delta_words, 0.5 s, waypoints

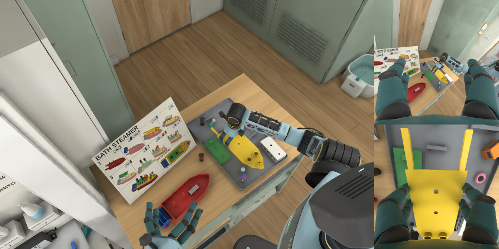R 145 1156 645, 1 100 8, 76 -6 65, 93, tips 18 -55 131, 19 54 132, -19 53 133, -19 -56 132. L -80 748 200, 20 18 96, 92 -38 -12, 112, tips 19 66 131, 19 -66 131, -19 -66 131, -19 66 131. Base. Camera 1241, -5 85 53, 100 6 0

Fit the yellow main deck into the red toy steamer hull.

R left 102 up 26 near 116 tipnear 2 ccw 36 tipright 1 close 15t500538498i500444491m500445491r500557492 L left 1 B500500500
